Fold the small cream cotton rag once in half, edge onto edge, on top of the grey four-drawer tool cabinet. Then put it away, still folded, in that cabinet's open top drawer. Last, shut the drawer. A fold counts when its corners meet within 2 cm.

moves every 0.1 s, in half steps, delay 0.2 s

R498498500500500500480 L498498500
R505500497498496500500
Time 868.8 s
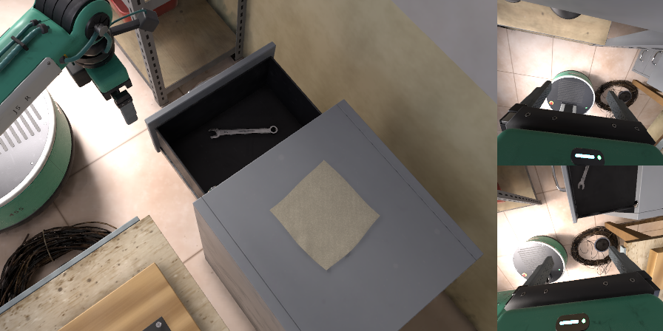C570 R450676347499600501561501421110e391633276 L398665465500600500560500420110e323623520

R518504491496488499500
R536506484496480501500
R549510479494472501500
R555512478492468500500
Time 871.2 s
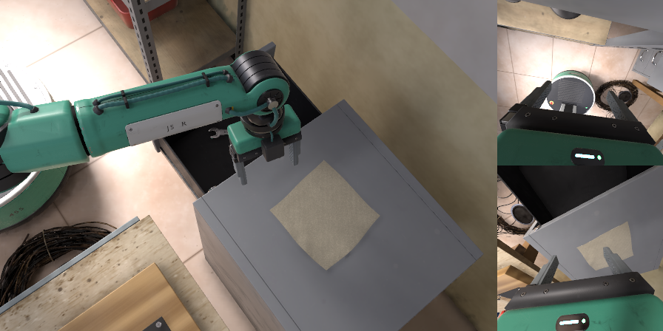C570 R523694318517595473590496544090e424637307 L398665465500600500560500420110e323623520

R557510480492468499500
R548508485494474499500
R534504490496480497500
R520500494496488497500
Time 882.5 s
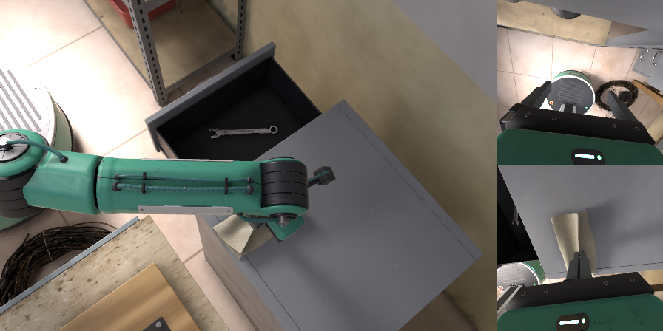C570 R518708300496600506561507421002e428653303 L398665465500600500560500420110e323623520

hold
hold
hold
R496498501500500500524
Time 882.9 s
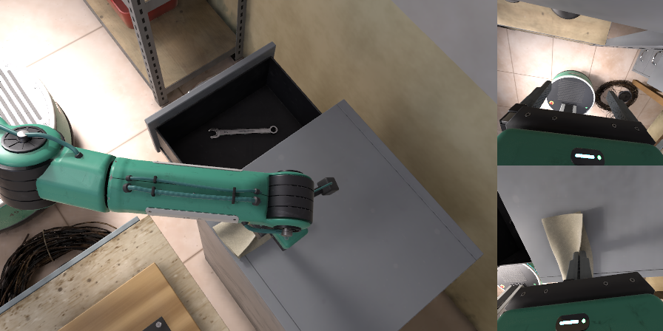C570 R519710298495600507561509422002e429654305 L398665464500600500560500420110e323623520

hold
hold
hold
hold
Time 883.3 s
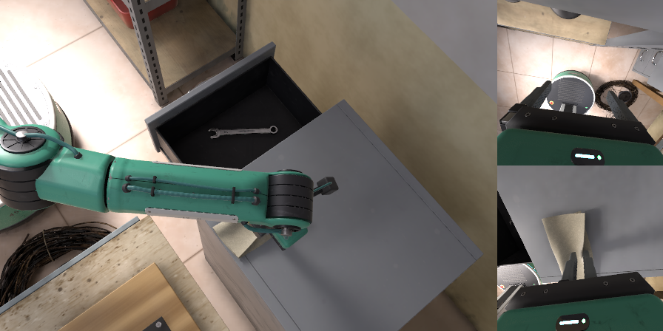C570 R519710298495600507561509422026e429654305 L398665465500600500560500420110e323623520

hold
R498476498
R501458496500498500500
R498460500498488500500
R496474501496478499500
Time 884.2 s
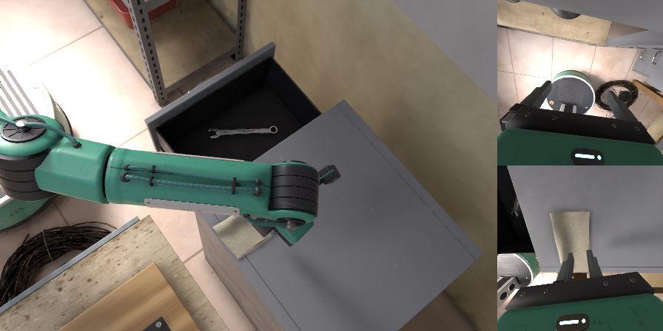C570 R520703298495600504574506433026e429651307 L398665465500600500560500420110e323623520

R493494505496466497500
R493494503494466497500
R493494505494466499500
R493496505496466499500
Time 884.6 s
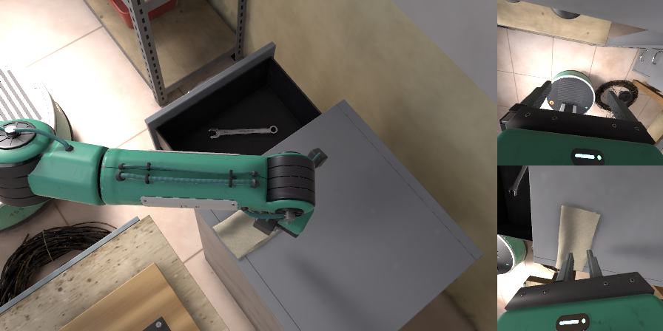C570 R519702299496600499589504455026e427650304 L398665464500600500560500420110e323623520

R493498505496466497500
R493496503496466497500
R493496503496466499500
R495496505496466499500
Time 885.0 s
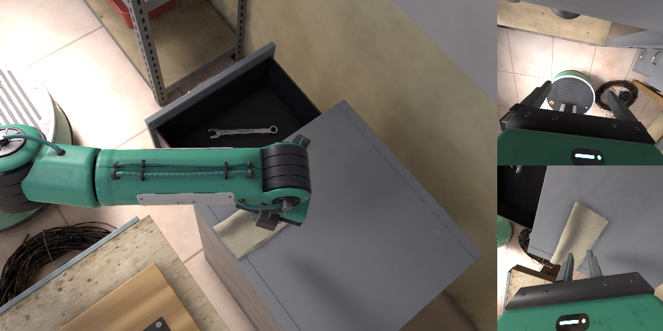C570 R518702299498600495598501479026e425649301 L398665465500600500560500420110e323623520

R495496505494466497500
R493494505494466497500
R491496502496466499500
R493496503496468499500
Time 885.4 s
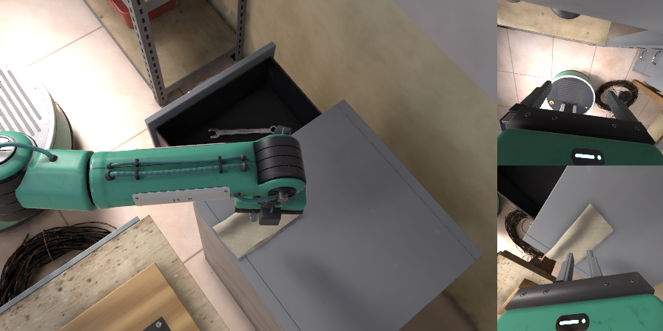C570 R517702300501600491600500505026e423649298 L398665465500600500560500420110e323623520

R495496505496466499500
R495496505496466497500
R495496505496466497500
R495496505496466499500
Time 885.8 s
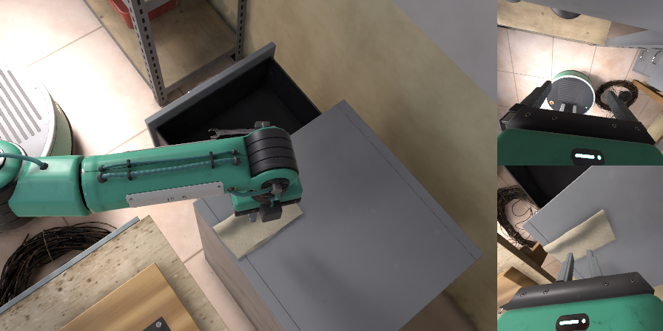C570 R517702301504599488595500531026e421650295 L398665465500600500560500420110e323623520

R495496505494468499500
R493496505496470497500
R493496503498476498500
R496496501498484500500
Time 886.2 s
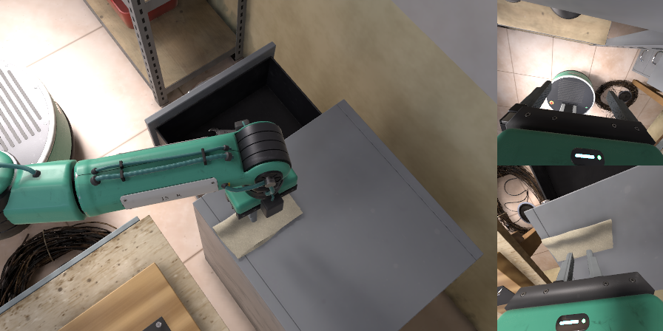C570 R516702302509599486584500554026e419651292 L398665465500600500560500420110e323623520

R498496502498492500500
hold
hold
R499512496500500500540
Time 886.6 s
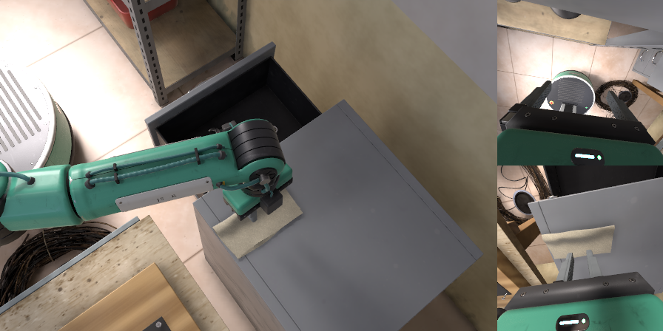C570 R516701303511598486578500563026e419652291 L398665465500600500560500420110e323623520

R503528494500500500540
R503534493500500500540
R503532493500500500525
R503528493
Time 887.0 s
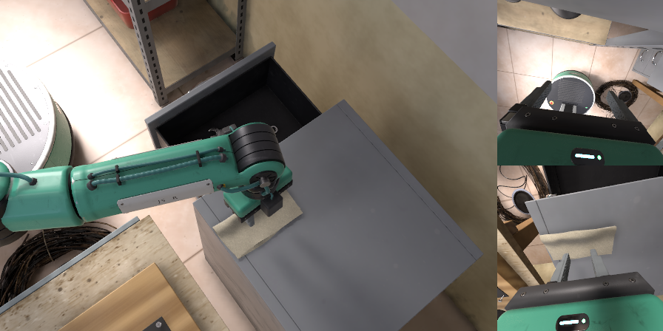C570 R517706302511599486578500563062e419653291 L398665464500600500560500420110e323623520

R501526496
R498522500
R496516499
R498506500
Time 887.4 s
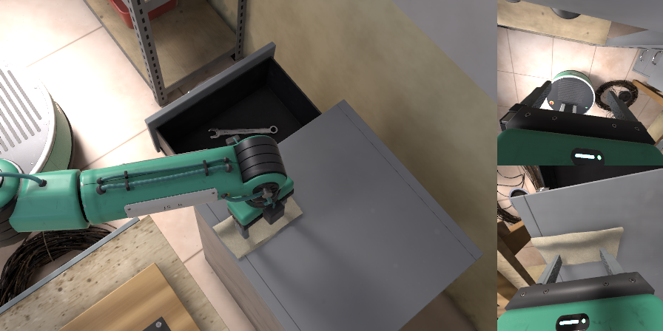C570 R518713301511599486578500562076e420655291 L398665465500600500560500420110e323623520

hold
hold
R496502501500508500500
R493502503500518500500
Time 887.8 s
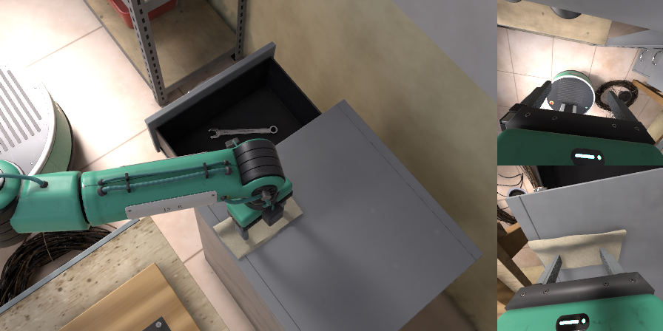C570 R518714301511599487578500563076e420655291 L398665465500600500560500420110e323623520

R491502504500526500500
R491502504500530500500
R491502504500534500500
R491502506498536500500
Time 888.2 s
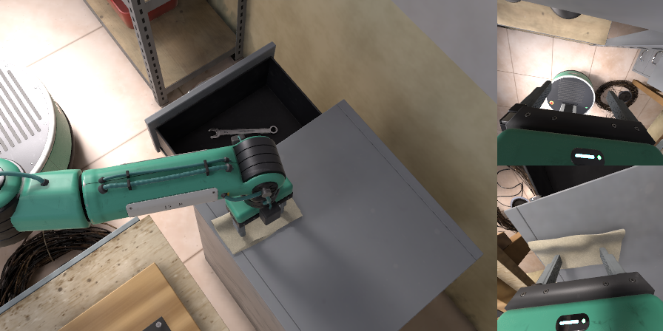C570 R517714302509599485588499548076e420654292 L398665465500600500560500420110e323623520

R489502506498538500500
R489502506500536500500
R491502504500536500500
R491502506500536500500
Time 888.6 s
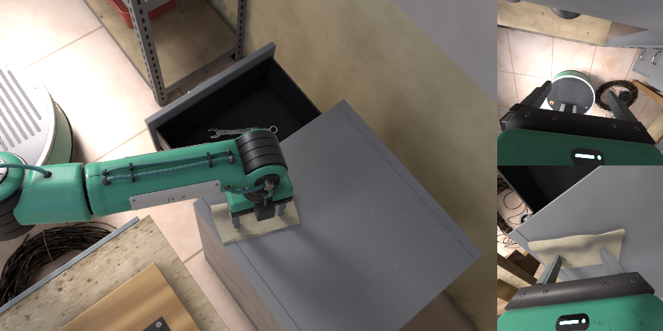C570 R515714303505598483597499523076e421653294 L398665465500600500560500420110e323623520

R489502506500536500500
R489502506500536500500
R491502506500538500500
R491502506500538500500
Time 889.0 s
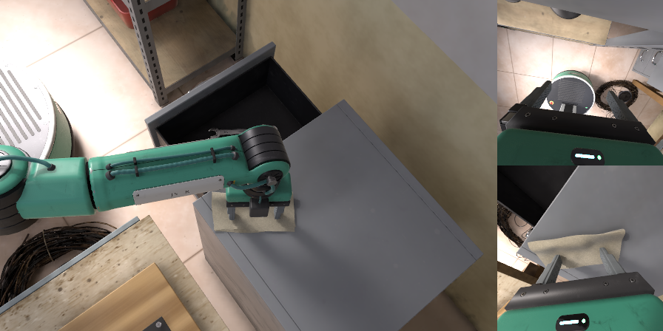C570 R514714304500598483600500497076e422651296 L398665465500600500560500420110e323623520

R489502506500536500500
R489502506500536500500
R489502506500536500500
R490502508500536500500
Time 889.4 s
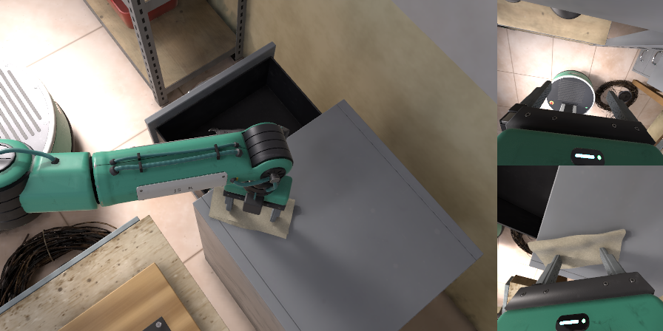C570 R512714306495599484595500470076e423651298 L398665465500600500560500420110e323623520

R490502508500536500500
R490502508500536500500
R488502508500538500500
R489502506500536500500
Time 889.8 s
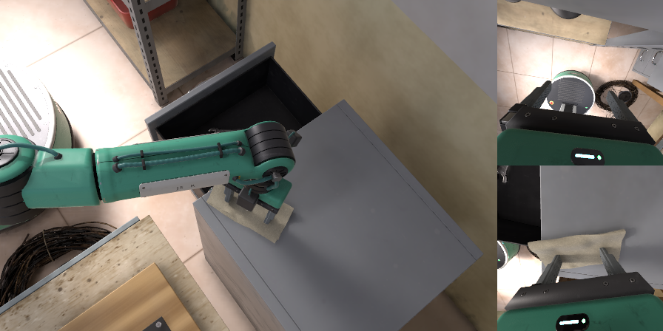C570 R511714308491599486584500446076e424650299 L398665465500600500560500420110e323623520

R491502506500534500500
R491502506500534500500
R493502505500528500500
R493498505498518500500
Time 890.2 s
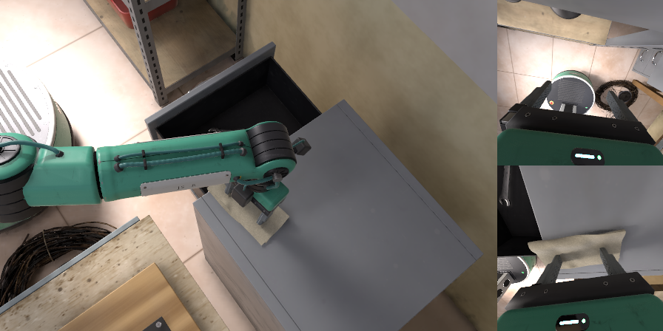C570 R509714309487599489567500426076e425650299 L398665465500600500560500420110e323623520

R495478503495510495500
R496456501490502490500
R490446508485498483500
R484452519480498478500 L496498501
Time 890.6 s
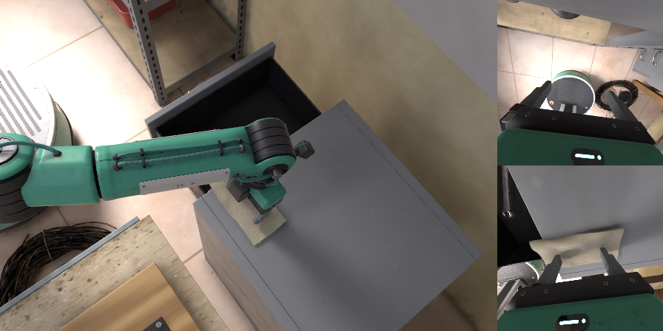C570 R509710310490598486561495421076e423648298 L398665464499600500560500420110e323623520

R478468528476498475500
R475482536474498475500
R473490538474498475500
R472490540474496475500
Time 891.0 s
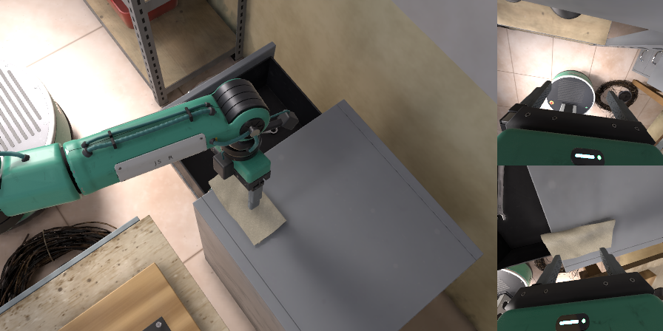C570 R505703316508595469559471425076e417645292 L398665465500600500560500420110e323623520

R472488540476496475500
R472486540476498475500
R472488542477498473500
R472490542475496473500
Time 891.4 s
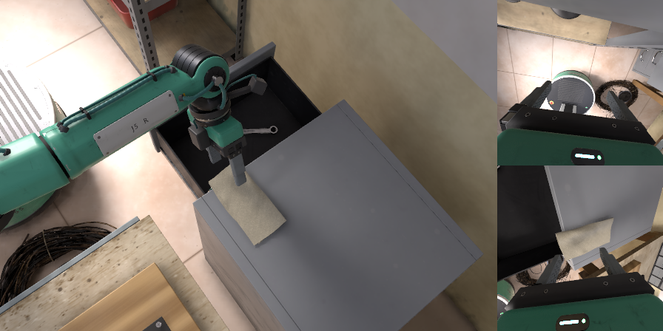C570 R499701324526584453553446434076e414642290 L398665465500600500560500420110e323623520

R477496534474496475500
R483504525476498477500
R492522513478498476500
R498536502478496476500
